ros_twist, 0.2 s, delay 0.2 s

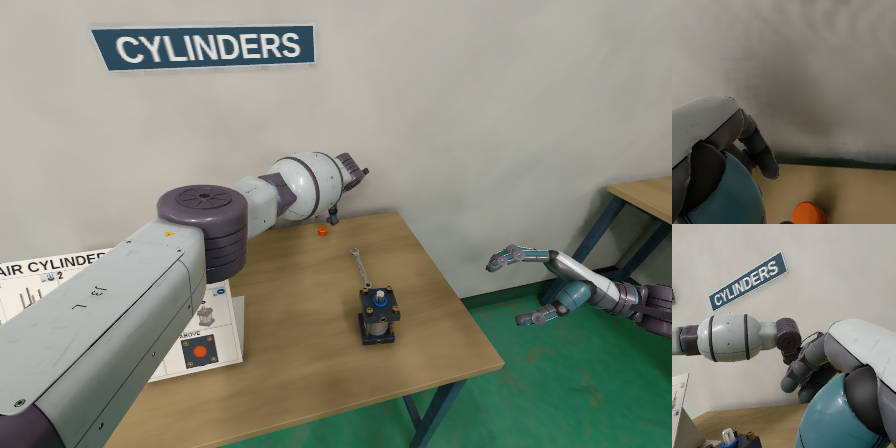R 508 -389 1049, 0 90 -43, 85 22 48, 88, tips 21 4 153, 30 112 155, 6 112 154. L 956 -31 914, -2 -1 -100, -70 -71 1, 27, tips 24 -25 133, 25 -91 135, 8 -54 93. Base. Camera 173 -9 1506, 79 -7 -62, -9 -100 0

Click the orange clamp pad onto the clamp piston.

right_twist: {linear: {x: 0.000, y: 0.000, z: 0.000}, angular: {x: 0.00, y: 0.00, z: 0.00}}
right_gripper: {position: 0.088}
right_thumb: {thumb_x: 0.000, thumb_y: 0.000, thumb_z: 0.000}
right_index: {index_x: 0.000, index_y: 0.000, index_z: 0.000}
right_middle: {middle_x: 0.000, middle_y: 0.000, middle_z: 0.000}
left_twist: {linear: {x: 0.000, y: 0.000, z: 0.000}, angular: {x: 0.00, y: 0.00, z: 0.00}}
left_gripper: {position: 0.027}
left_thumb: {thumb_x: 0.000, thumb_y: 0.000, thumb_z: 0.000}
left_index: {index_x: 0.000, index_y: 0.000, index_z: 0.000}
left_middle: {middle_x: 0.000, middle_y: 0.000, middle_z: 0.000}
cmd_vel: {linear: {x: 0.000, y: 0.000}, angular: {z: 0.00}}
